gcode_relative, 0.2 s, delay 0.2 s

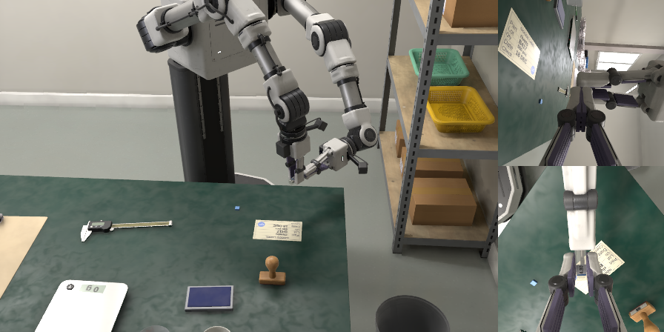R 642 -198 127, 0 8 -100, 100 0 0, 12. L 644 -161 121, 0 -100 -9, 0 -9 100, 0. Camera 1472 -970 957, -66 49 -57, 62 78 -4

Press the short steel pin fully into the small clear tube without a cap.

T1 G91 G1 X-12.8 Y-18.8 Z-3.2 A1.5 B-0.4 C-3.3 S7.8
T2 G91 G1 X-0.2 Y16.9 Z1.2
